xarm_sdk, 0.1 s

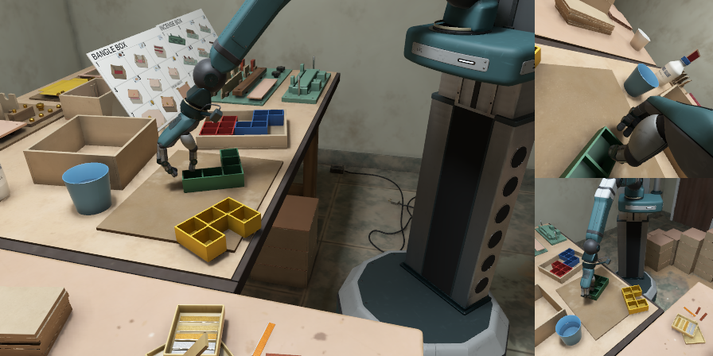R 709 -215 61, -12 1 -99, 95 -29 -12, 27, tips 15 26 125, 21 68 126, 4 68 125. Base. Camera 982 706 555, -42 -76 -49, -87 50 -3
arm.set_servo_cartesian([709.0, -215.0, 60.8, -173.1, 1.4, 72.9])
arm.set_gripper_position(242)
arm.move_thumb(15.4, 25.7, 124.6)
arm.move_index(21.4, 68.2, 125.8)
arm.move_middle(3.8, 67.9, 125.4)
base.move(0.0, 0.0, 0.0)

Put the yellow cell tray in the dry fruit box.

arm.set_servo_cartesian([678.2, -206.1, 76.7, -175.0, 4.0, 76.9])
arm.set_gripper_position(243)
arm.move_thumb(15.5, 25.9, 124.8)
arm.move_index(21.5, 68.0, 125.8)
arm.move_middle(3.7, 67.2, 125.3)
base.move(-0.1, 0.0, 0.0)
